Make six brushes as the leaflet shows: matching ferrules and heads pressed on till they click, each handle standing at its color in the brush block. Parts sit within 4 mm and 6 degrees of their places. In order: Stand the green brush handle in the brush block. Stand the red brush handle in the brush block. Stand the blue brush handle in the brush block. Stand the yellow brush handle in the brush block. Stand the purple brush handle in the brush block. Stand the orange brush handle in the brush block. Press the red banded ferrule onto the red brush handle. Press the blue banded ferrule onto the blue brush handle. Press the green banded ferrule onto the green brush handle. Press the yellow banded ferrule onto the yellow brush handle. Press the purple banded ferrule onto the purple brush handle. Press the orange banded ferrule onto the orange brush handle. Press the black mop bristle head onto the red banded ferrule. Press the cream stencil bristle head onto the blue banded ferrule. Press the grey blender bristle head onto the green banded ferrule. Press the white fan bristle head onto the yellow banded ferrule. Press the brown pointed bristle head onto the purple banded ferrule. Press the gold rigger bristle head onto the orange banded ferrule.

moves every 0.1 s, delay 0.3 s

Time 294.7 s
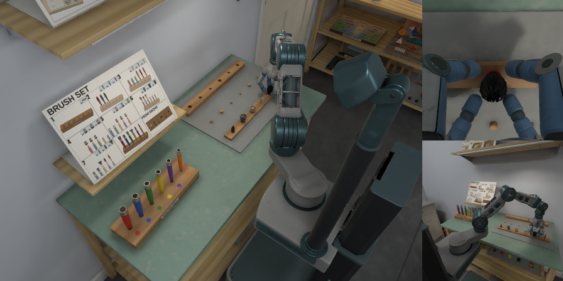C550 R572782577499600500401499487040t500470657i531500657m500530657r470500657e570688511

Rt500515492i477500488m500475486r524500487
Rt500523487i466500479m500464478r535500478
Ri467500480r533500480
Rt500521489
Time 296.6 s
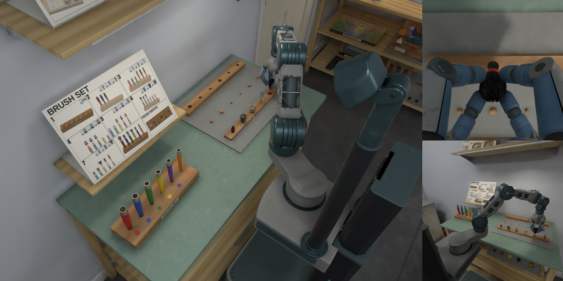C550 R572767576499600501401499487031t500475656i525500656m500525657r475500656e569684506

R479484467500490499500t500520489i468500480m500466478r533500480
R476487462500490499500t500515493i475501487m500472485r526501487
R475488461499490500500i474501486m500472484r526501486
R477489462499489500500t500518491i471501483m500469481r529501483
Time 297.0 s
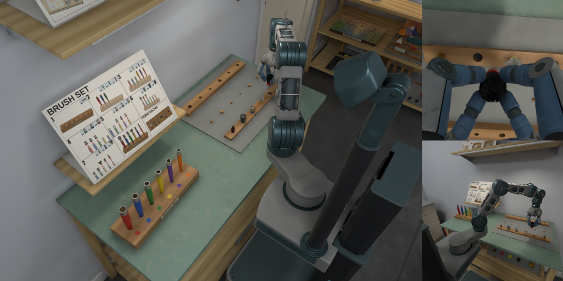C550 R565757566500600501403500476030t500476656i525500656m500525657r476500656e565676495

R478489463499489500500t500520490i468501481m500466479r533501480
R477489462499489500500i468501481
R476490463499490500500i468501481r532501480
R476489463499490500500i468501481
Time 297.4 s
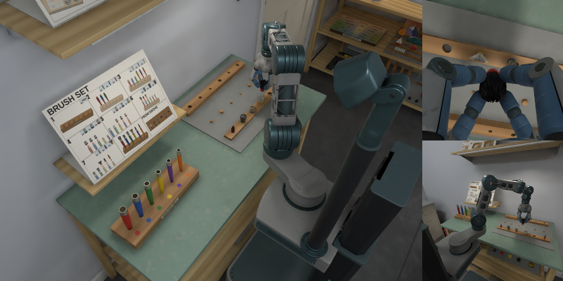C550 R555753549500600501408500461030t500476656i525500656m500525656r476500656e560669479

R477489463499489500500
R477489463499489500500
R477489464499490500500
R477490464499490500500
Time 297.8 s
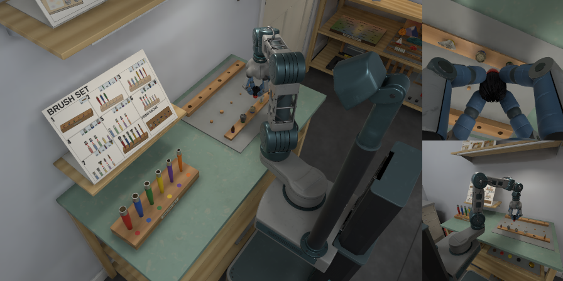C550 R545748533500600501415500447030t500476656i525500656m500525656r476500656e557666463

R477490464500489500500
R476490463499489500500t500517492i472501484m500470482r528501484
R475490463499490500500t500514494i475501487m500473485r525501487e498503471
R475493464499490500500t500515492i474501485m500472483r526501485
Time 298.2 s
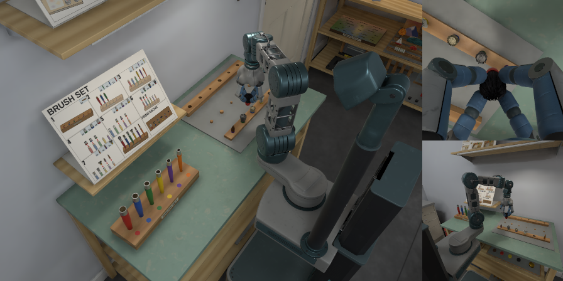C550 R536744517500600501425500434028t500477655i524500656m500524656r477500656e557666449

R474495465500491500500t500514493i475501486m500473484r525501486
R473496465499491500500t500512495i479501489m500477488r521501489
R473497465499491500500i479501489r521501489
R472497465499490500500i479501489r521501489
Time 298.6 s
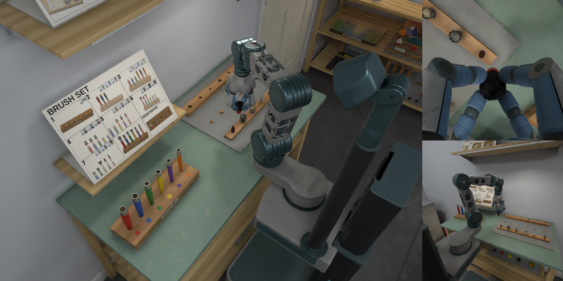C550 R525740502500600501435500424028t500476655i524500656m500524656r477500656e557667437

R472497464500491500500i479501489r521501489
R472497465500491500500i479501489r521501489
R473496466499491500500i479501489r521501489
R472496466499491501500i479501489r521501489e497499490
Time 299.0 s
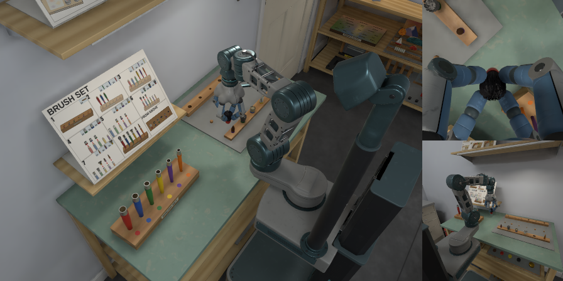C550 R513739486500600501446501416029t500476656i524500656m500524656r477500656e558668430

R471496465500490501500t500515493i475501486m500473485r525501486
R471496464500490500500t500514494i477501488m500475486r523501488
R471497465499491500500t500512495i479501489m500476488r521501489
R471498466499491500500t500513494i477501488m500475486r523501488
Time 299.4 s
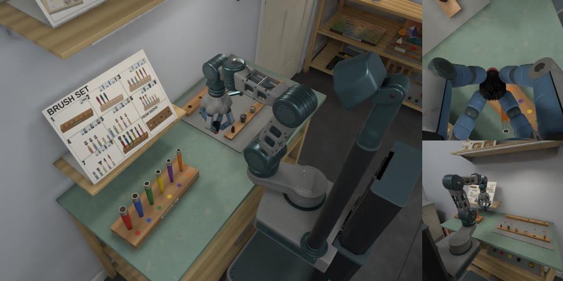C550 R501737471500600501459501409029t500476656i524500656m500524656r477500656e558668426

R471497466500491501500i477501488r523501488
R472497465500491501500t500512495i478501489m500476487r522501489
R473497466499491501500i479501489r521501489
R473497466499490500500t500515493i475501486m500473484r525501486
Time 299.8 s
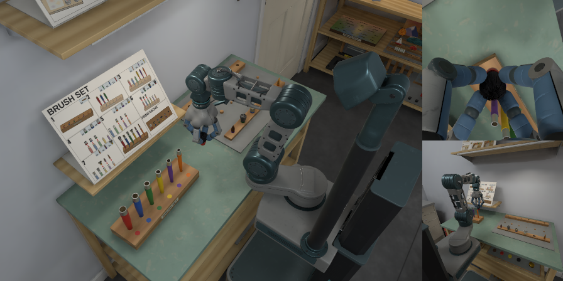C550 R489736456500600501472501404029t500476656i524500656m500524656r477500656e554667425

R473498466500490500500t500517492i472501484m500470482r528501484
R472499465500491501500t500519490i469501481m500467479r531501481e480499492
R472499465500491501500i469501481r531501481
R472499465500491501500t500517492i472501484m500470482r528501484
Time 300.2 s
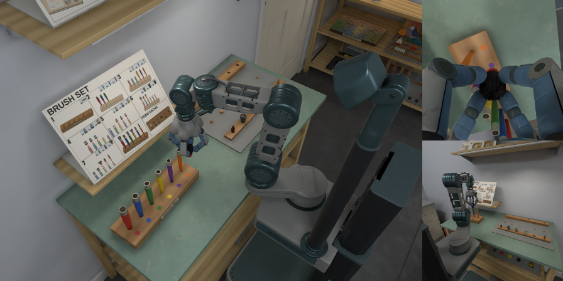C550 R477735441500600500485501401028t500476656i524500656m500524656r477500656e547666424

R472500465499491500500t500514494i475501487m500473485r525501487
R471499466499491500500t500516492i472501484m500470482r528501484
R470498468500492501500t500519490i469501481m500467479r531501481
R468497469500494501500i469501481r531501481
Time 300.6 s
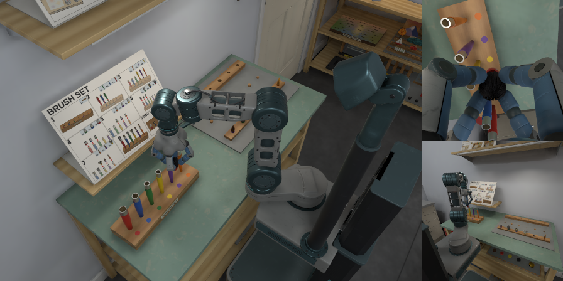C550 R465735426500600500499500400028t500476656i524500656m500524656r477500656e537666421

R467497470500495501500i469501481r531501481
R465498472499495501500i469501481r531501481
R465499473499496501500
R465501473500496500500
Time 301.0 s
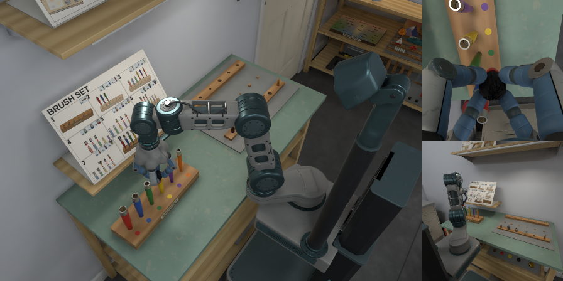C550 R452733412500600501509501400028t500477655i524500656m500524656r477500656e523669416

R465502472500495500500
R468503475500496501500
R473504480500497501500
R482509488500498501500
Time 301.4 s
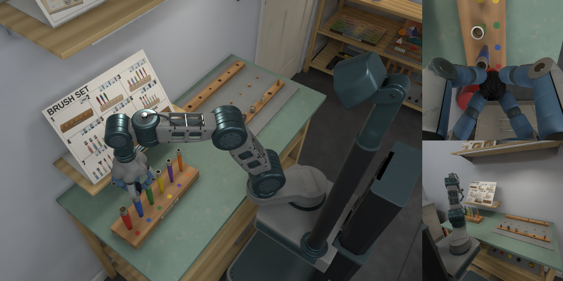C550 R437733399501600500515500401028t500477655i524500656m500524656r477500656e507678411

R490514494
R496513499t500516492i472501484m500470482r528501484
R498508500t500511495i479501489m500476487r521501489
R499504500i479501489r521501489
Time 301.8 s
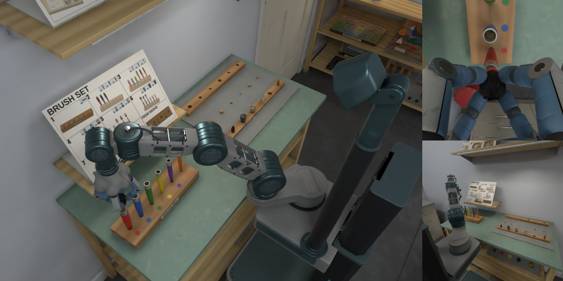C550 R428737393500600501519500402028t500477655i524500656m500524656r477500656e498686407

Ri478501489r521501489
Rt500512495i478501489r521501489
hold
hold
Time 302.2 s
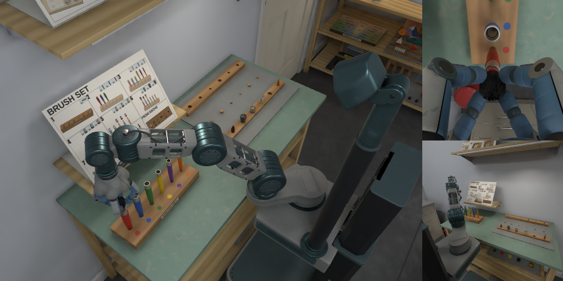C550 R428740393500600500519500402029t500476656i524500656m500524656r477500656e498686407

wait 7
R500501500
R501502501
hold
R500501501
hold
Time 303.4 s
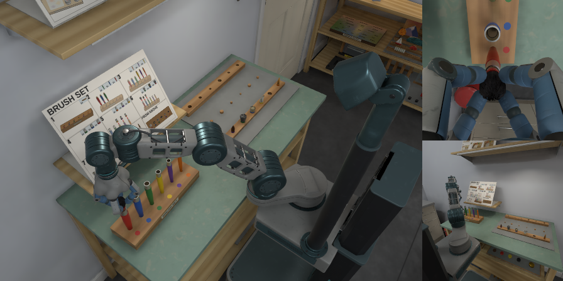C550 R428740393500600500519500402029t500476656i524500656m500524656r477500656e498686408

R499502500
R500502500
R500502500
R500503500
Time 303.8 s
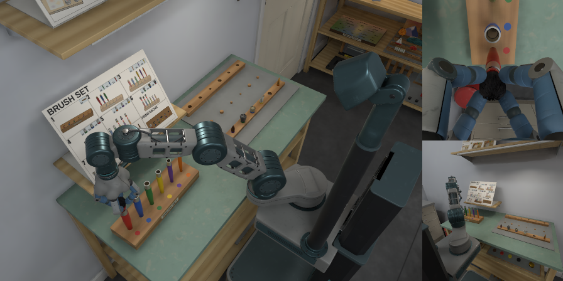C550 R428741393500600500518500402029t500476656i524500656m500524656r477500656e498686408

R500503500
R500504500t500513494i477501487m500475486r523501488e500501496
R500504500t500515493i473500485m500471483r526500485
R500503499500500500500t500518491i470500482m500468480r530500482
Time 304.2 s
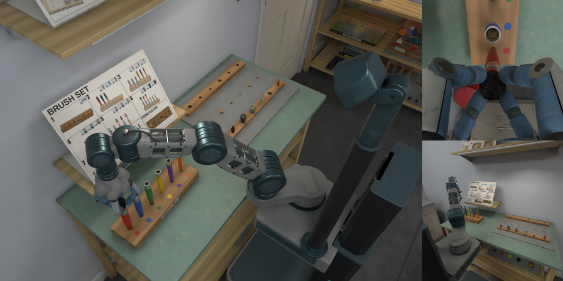C550 R428741393500600500518500402029t500476656i524500656m500524656r477500656e498686408

Rt500519491i469500481m500467479r531500481
hold
hold
R500504500
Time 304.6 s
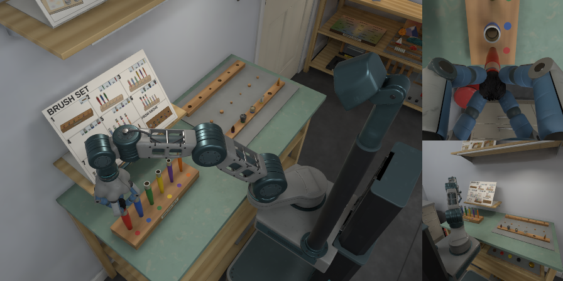C550 R428742393500600500518500402028t500476656i524500656m500524656r477500656e498686407

R500506500e497507496
R500507500
R500508500
R499508501
R500508501
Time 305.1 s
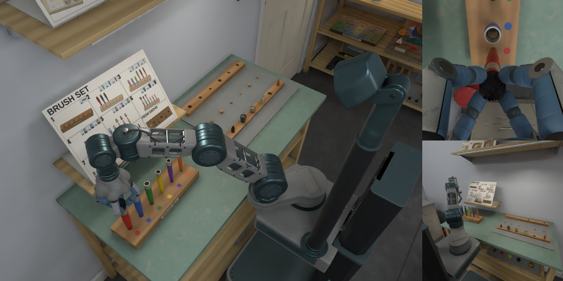C550 R428743393499600500518500402028t500476656i524500656m500524656r477500656e497687406

R500509500
R499510499t500520489m500468480
R498510500
R498511500
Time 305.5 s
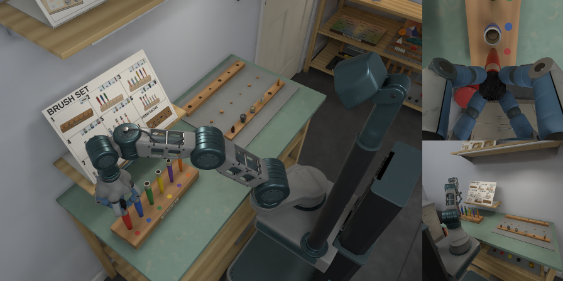C550 R428744393499600500519500402028t500476656i524500655m500523656r477500656e497688405

hold
hold
hold
R497508500
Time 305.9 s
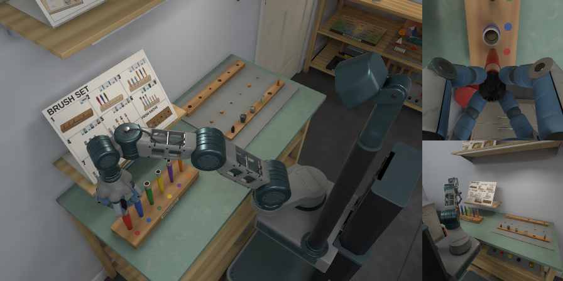C550 R429744393498600500519500402028t500477655i524500655m500524656r477500656e498689405

R497506500
R497503500
R498500499
R499498500
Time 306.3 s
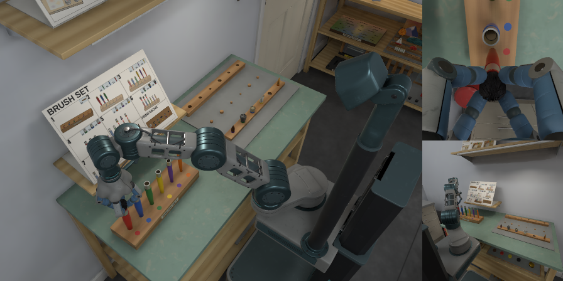C550 R428744393499600500518500402028t500477655i524500655m500524656r477500656e498688405

R500496501
Rt500518491i472500484m500471483r528500483
Rt500513494i479500489m500478488r522500488
R499499500
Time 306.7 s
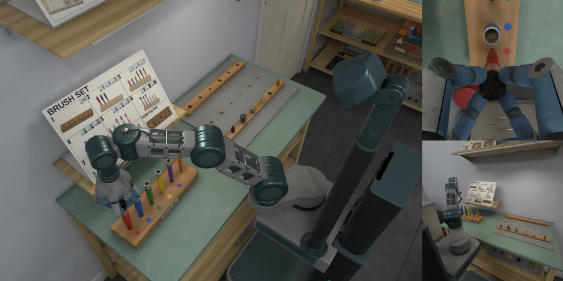C550 R428743393500600500518500402028t500477655i524500655m500524656r477500656e498687406

Rr522500489
hold
hold
hold
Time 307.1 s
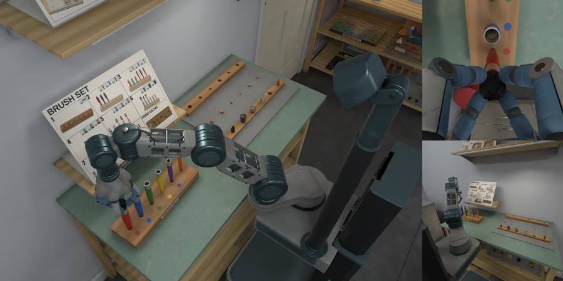C550 R428743393500600500518500402029t500476655i524500656m500524656r477500656e498687407

hold
R499499500
hold
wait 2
R500501500
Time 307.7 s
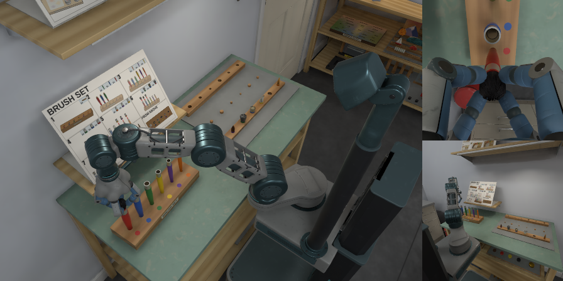C550 R428743393500600500518500402029t500476655i524500656m500524656r476500656e497687407

R500503501
hold
hold
hold
Rt500507497i489500495m500488495r512500495
